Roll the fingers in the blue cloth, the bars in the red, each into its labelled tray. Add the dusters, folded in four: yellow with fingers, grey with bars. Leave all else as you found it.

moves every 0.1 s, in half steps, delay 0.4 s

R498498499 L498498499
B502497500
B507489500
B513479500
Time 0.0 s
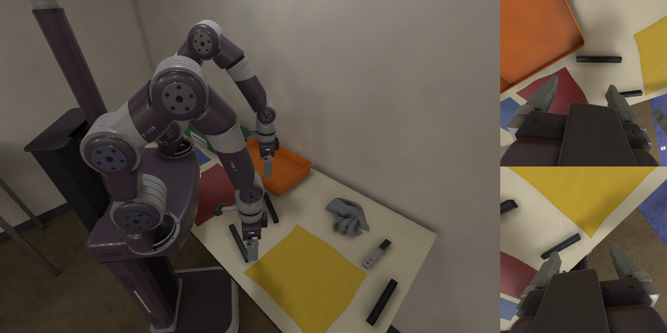C539 R498658354500600500509500400094e470537349 L512646430500600500509500400094e469534433

B520468500
B526459499
L504500493 B530452499
B533447500
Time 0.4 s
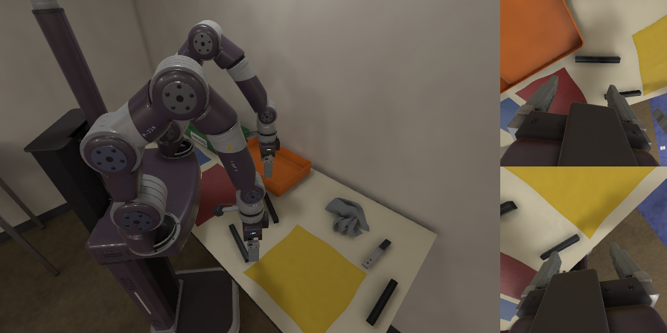C539 R500658351500600499509499400094e473537345 L514646427500600499509499400094e472534429

B535444500
B536443500
B534445499
B532449499
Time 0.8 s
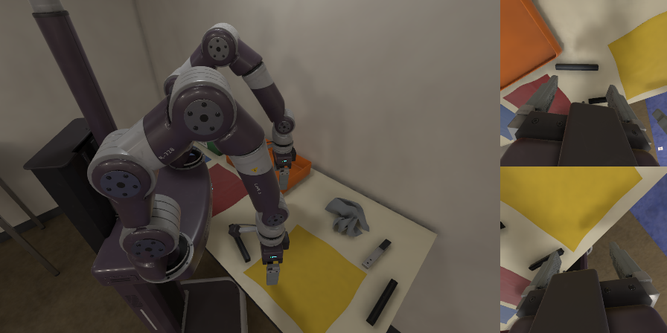C539 R514658332500600500508500400094e487537327 L528646407500600500508500400094e486534411

B528455500
B522464500
B516474500
B510484500
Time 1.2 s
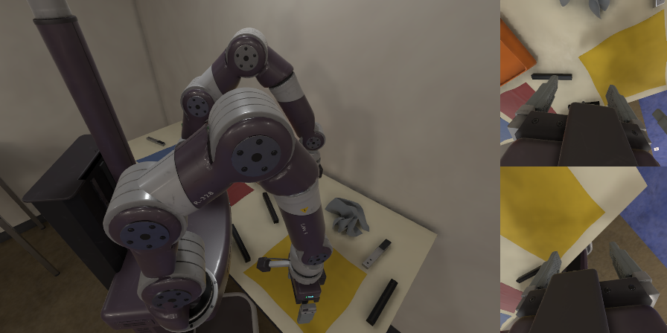C539 R529658312500600500508500400094e499537310 L543646388500600500508500400094e498534394

hold
hold
hold
hold
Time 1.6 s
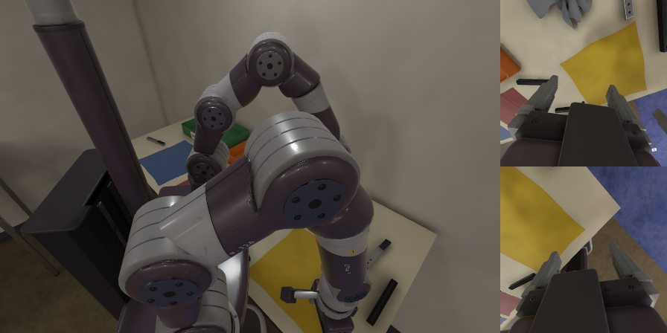C539 R539658299500600500508500400094e510537295 L553646374500600500508500400094e509534379

hold
R516504500500490500495 L527512493500492500495
R530508504500482500490 L553524489500484500490
R538512506500478500500 L563532488500480500500
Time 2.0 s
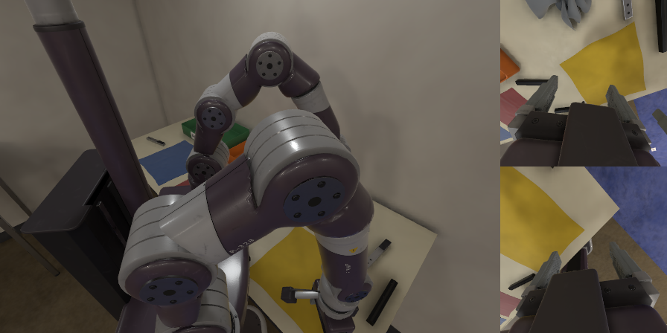C539 R539658299500600500508500400094e511537294 L553646375500600500508500400094e510534378

R540512505500476500495 L562534486500480500495
R540510505500476500500 L560534485501480498500
R538508504501478498496 L558534485501480498496
R538508506501478498500 L560532485501480498500
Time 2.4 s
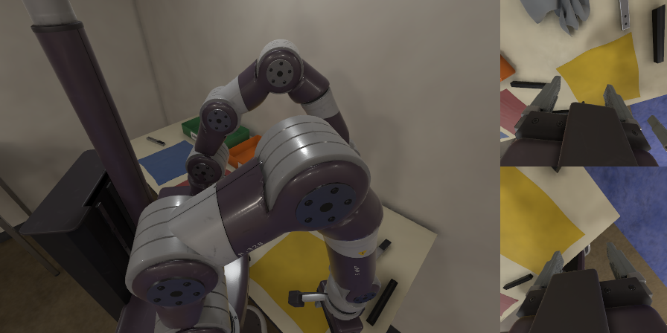C539 R543659299500600500517500401084e514538294 L560649373499600500516500401084e515537377

R540508507501476498495 L562534486499478498495
R540510505500476500500 L561534488499478498500
R538510504500478500495 L559536487501480498495
R538510504501478498500 L560536485501480498500
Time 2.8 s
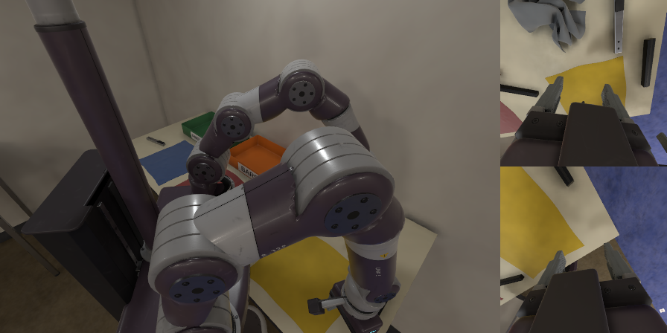C539 R552662300499600500533500406075e520542295 L573657370499600500530501405075e526547375

R538510504501476498495 L560536483501480498495
R538510506501476498500 L560534483499480498500
R538510506501476498495 L562534484499480498495
R538510506500478500500 L564532484501480498500
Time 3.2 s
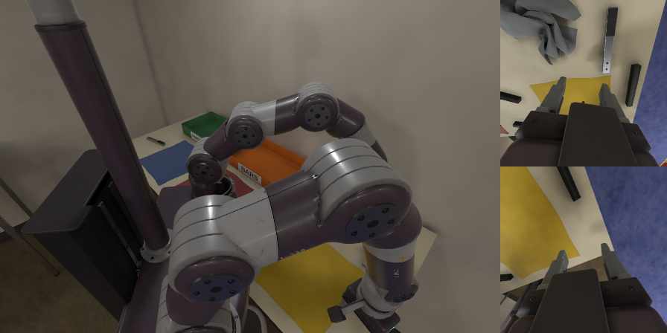C539 R561664302499600500549500413065e526546295 L586665367499600500544501410065e535558373

R536508505500480500500 L558530485501482498500
R522504504501486498500 L536520489499488498500
hold
hold
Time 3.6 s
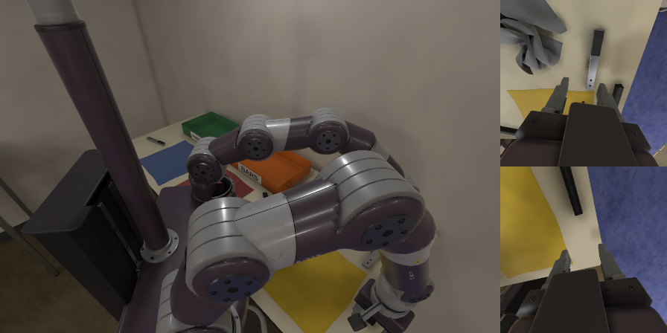C539 R570667303499600500565501424055e532552296 L601673364499600500558501419055e545577371

L496496501501500498500
hold
hold
hold
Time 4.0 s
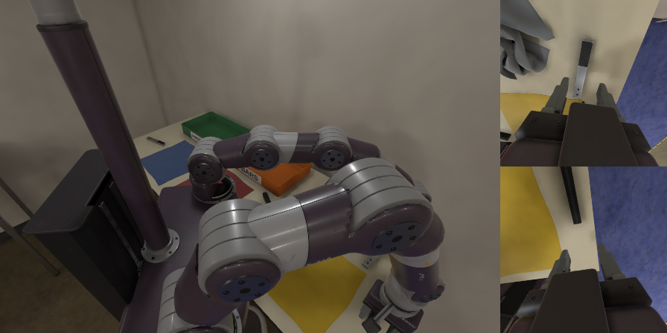C539 R573668303500600501569501428055e534553296 L606676362499600500562500422055e546583371

L498496501
hold
hold
hold
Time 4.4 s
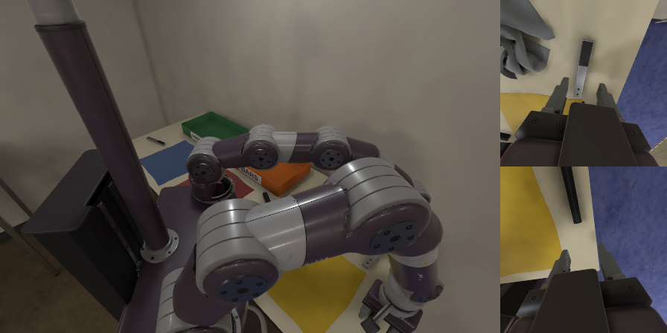C539 R573668303500600501569500428055e534553296 L606676362500600500562500422055e546584370

hold
L497518503500500500496
L497536505500500500491
L497542505
L497538505501500498496
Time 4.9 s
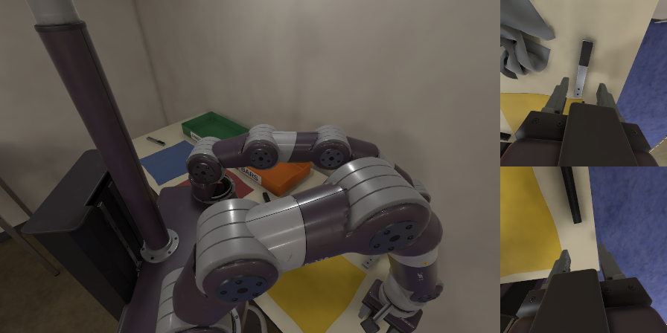C539 R573668303500600501569500428055e534553296 L606675363500600500562500422055e546583371

L497534503
L499528504
L499520502
L499516502
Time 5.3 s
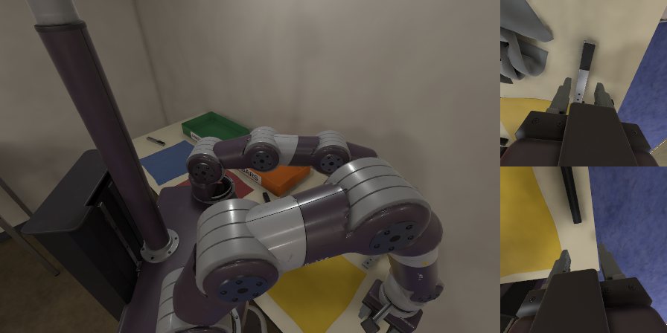C539 R573668303500600501569500428055e534553296 L606681363499600500562500422046e547588371

L498514499
L498510499
hold
L496500501
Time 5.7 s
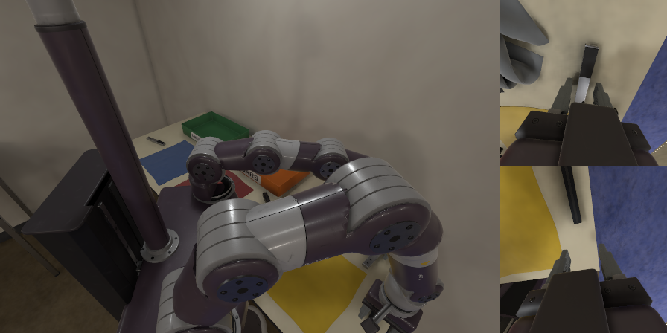C539 R573668303500600501569500428055e534553296 L606688364500600500562500422042e548593371

hold
hold
hold
hold
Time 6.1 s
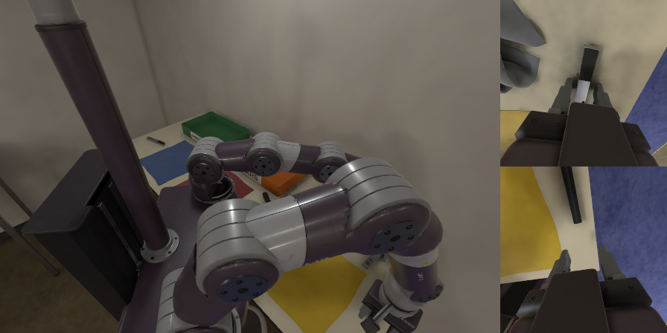C539 R573668303500600501569500428055e534553296 L606690364500600500562500422042e548595371

L498498499500500500489
L498500499500500500478
hold
L498500499
L498500499498500499490
L498500499498500499490
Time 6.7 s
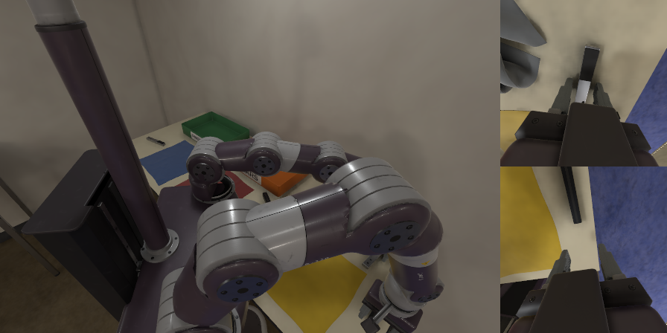C539 R573668303500600501569500428055e534553296 L606690364500600500562500422031e548595371

L498500499500500500490
hold
hold
hold
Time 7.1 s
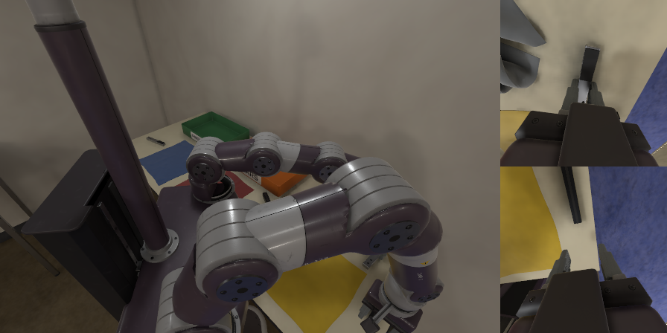C539 R573668303500600501569500428055e534553296 L606690364500600500562500422021e548595371

hold
L498476499
L496454501
L496442501
L493446502499502502500
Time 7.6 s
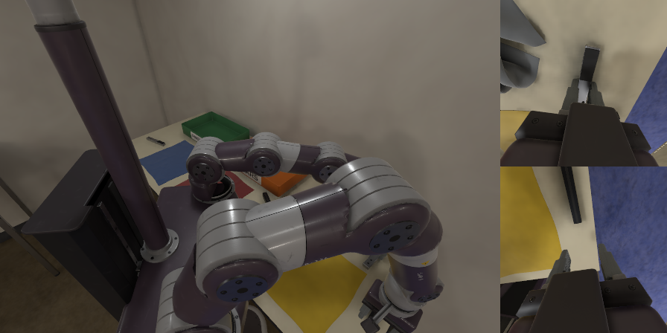C539 R573668303500600501569500428055e534553296 L606690364500600500562500422021e548595371

L488450507499510502500
R499498502500500500503 L478454513500516500500
R504498507 L465454522500520500500
R510500515500500500497 L453456527500520500500
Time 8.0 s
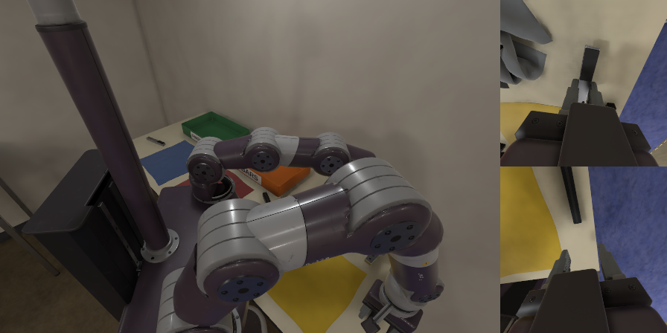C539 R573668303500600501569500428055e534553296 L606682364500600500562500422021e547589371

R520502526 L441458534499520502500
R530504535 L434460538499520502500
R539504541 L432466538501522502500
R542506544 L432474538501522502500
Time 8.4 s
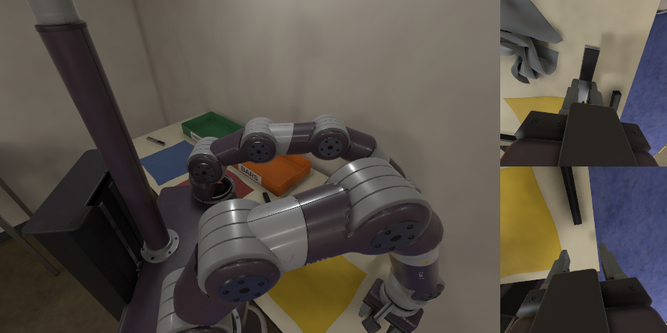C539 R574668304500600501569501428057e534553297 L601673367501600500552499415021e545577373

R542508544 L430478535501524502500
R539512546498500499496 L429482535500526500500
R533514540 L427484534500526500500
R526514534501500498496 L425484534501526502500
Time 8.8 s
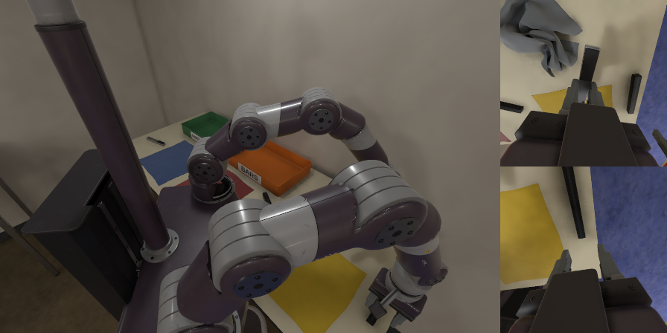C539 R581669312499600500569501428052e537557301 L588666374501600500539500408021e538562377

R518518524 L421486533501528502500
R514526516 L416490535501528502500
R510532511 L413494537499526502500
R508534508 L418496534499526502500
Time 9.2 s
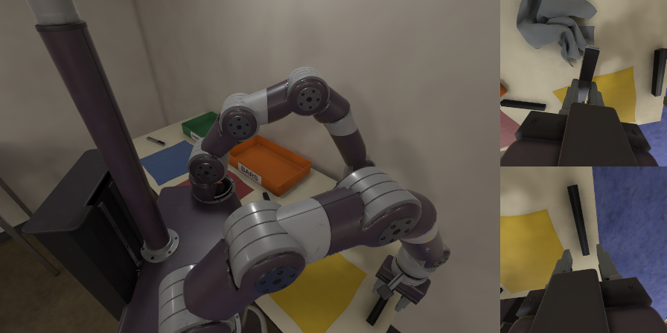C539 R589672320499600499569500428046e542565306 L574663381501600499522499402021e530552381

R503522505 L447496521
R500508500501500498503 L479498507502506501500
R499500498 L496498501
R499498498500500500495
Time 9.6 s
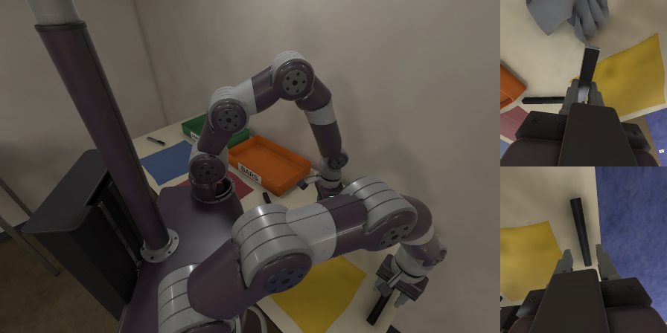C539 R592679324499600499569500428046e545573309 L554661390500600499499499400021e520543386

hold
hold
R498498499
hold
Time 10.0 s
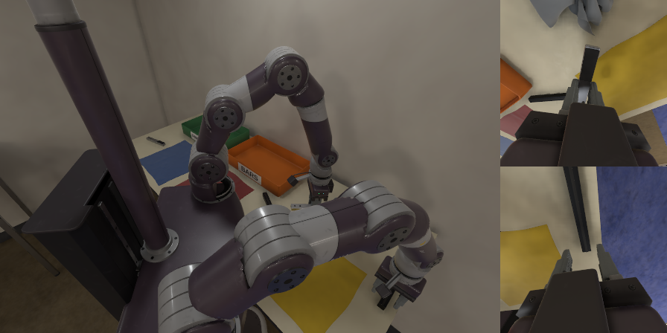C539 R592680324500600500569500428049e545574309 L552661391500600500497500400021e519542387

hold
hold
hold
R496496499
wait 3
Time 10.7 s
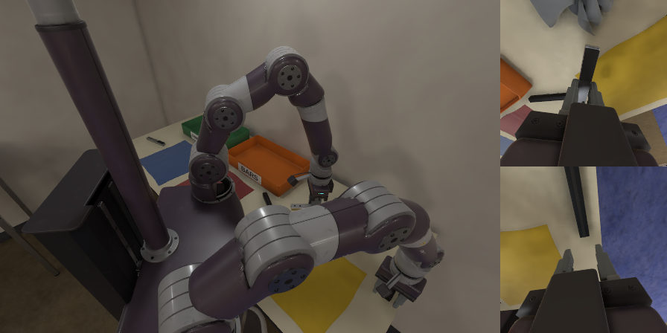C539 R592680324499600499569500428044e545574309 L552661391500600500497500400021e519542387

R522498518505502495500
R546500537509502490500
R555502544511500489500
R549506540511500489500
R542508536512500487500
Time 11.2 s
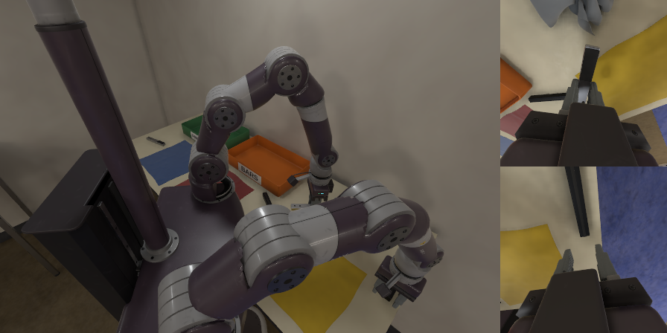C539 R592680324500600499569500428044e545574309 L552661391500600500497500400021e519542387

R539508533512500487500
R530510527
R523514521
R516518517
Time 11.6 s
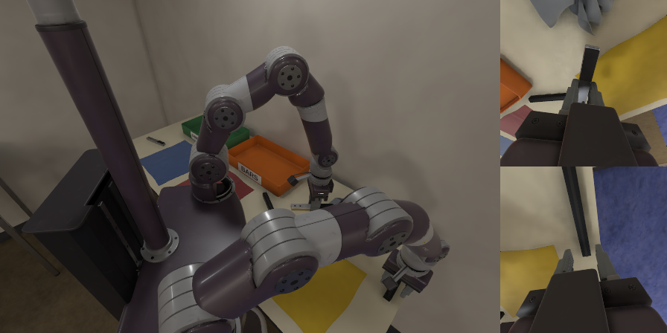C539 R602681332506600506569500427044e548580311 L552661391500600500497500400021e519542387

R511520511
R507518506
R505514503
R501512502
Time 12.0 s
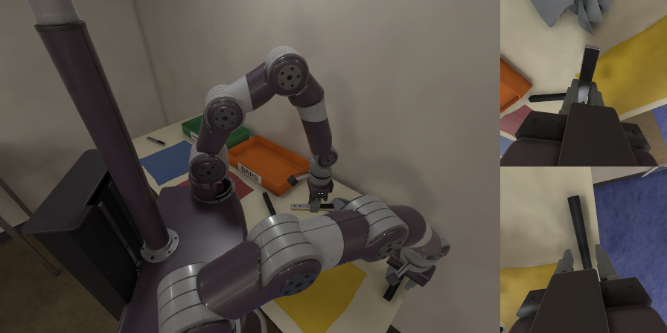C539 R610684339511599511569500427044e550588313 L552661391500600500497500400021e518542387

R499512502
R500506500
hold
hold
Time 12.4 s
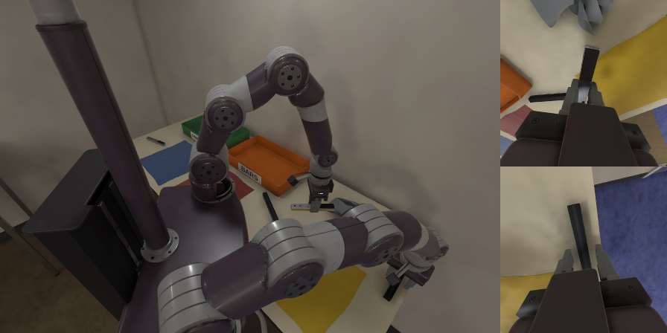C539 R611688340511599511569500427044e550592314 L552661391500600500497500400021e518542387

hold
R498498499501502498488
R496498499
R496498499500500500500
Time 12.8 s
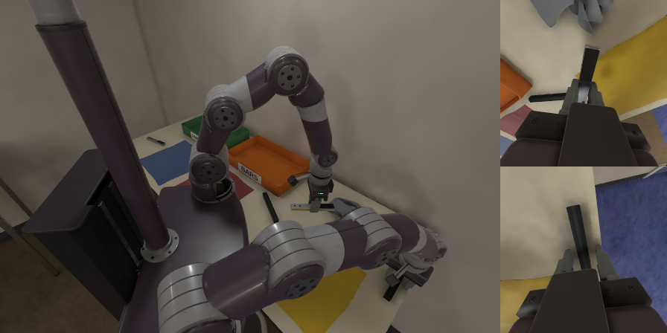C539 R612689341512599511569500427044e550594314 L552661391500600500497500400021e518542387

hold
hold
hold
R496498499500500500488
hold
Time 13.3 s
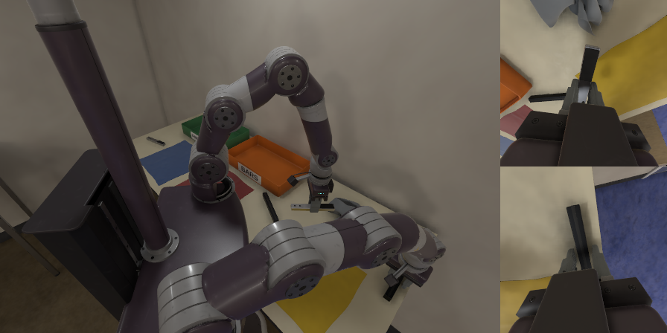C539 R612689341512599511568500427032e550594314 L552661391500600500497500400021e518542387

hold
hold
R496498499500500500490
R496498499500500500490
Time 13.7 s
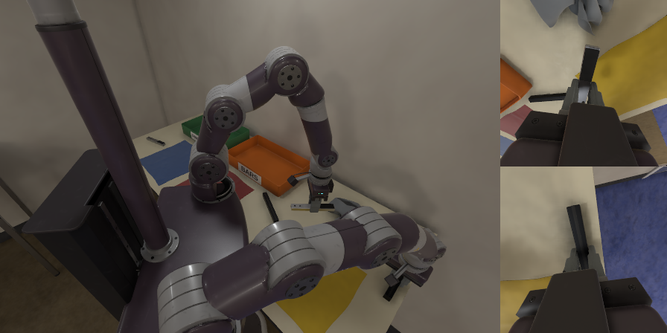C539 R612689341512599511568500427020e550594314 L552661391500600500497500400021e518542387

R498498499500500500490
hold
hold
hold
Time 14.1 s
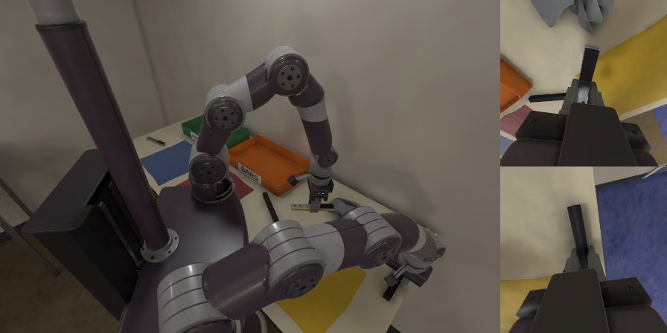C539 R611689341512599511568500427019e550594314 L552661391500600500497500400021e518542387

R495476497
R492456498
R492448498
R489452495500498500500
R478456488500490500500
R466460480500480500500 L498498499500502500500
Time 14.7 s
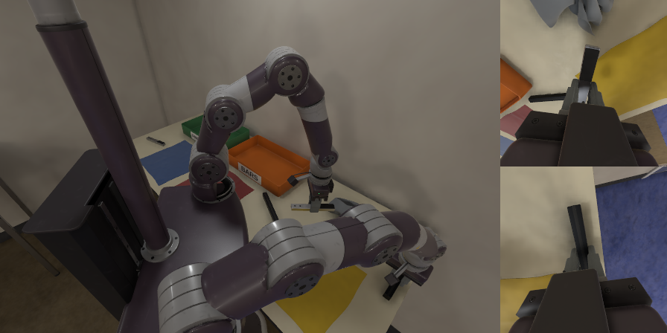C539 R611686341512599511568500427019e550590314 L552661391500600500497500400021e519542387

R449464468500476500500 L498498499500510500500
R431468455499474502500 L496498501500518500500
R419470445499474502500 L495496505500520500500
R410472443499474502500 L494496509500522500500
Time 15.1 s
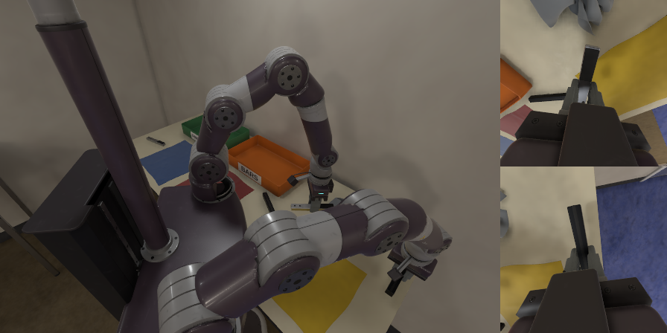C539 R607677339512599512573500432019e547579312 L552661391500600500496500400021e519542387

R407476444499476502500 L495498511501522498500
R410480451499476502500 L494500515501522498500
R418484459499474502500 L493498519502522501500
R429490471499474502500 L492498523502522501500
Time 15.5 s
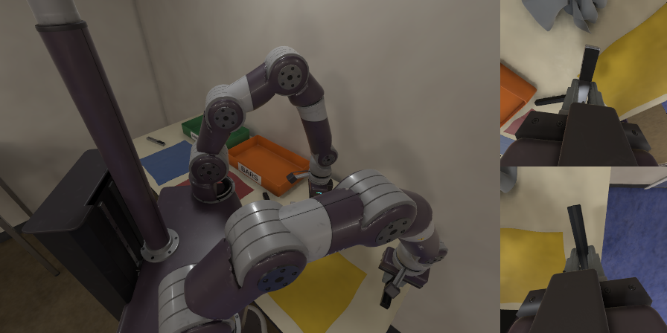C539 R594671330510598514583499445019e542567308 L552661392500600500484499401021e518542387

R439494481499472502500 L491498527500522500500
R446496494498470501500 L490498528500522500500
R446498502498470501500 L492496531500522500500
R447500506500470500500 L491496533500522500500
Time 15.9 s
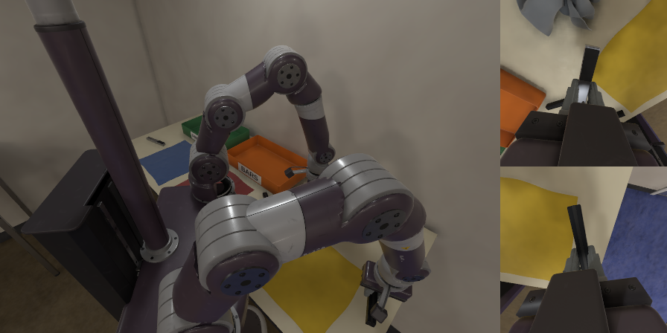C539 R576668320507598516592500461019e533556302 L551661395500600500468500405021e518542389

R447498511502470501500 L489496534502522501500
R446498515499468502500 L487498534502520499500
R449498521499470502500 L490498520501512498500
R454498525500472500500 L496498507500504500500
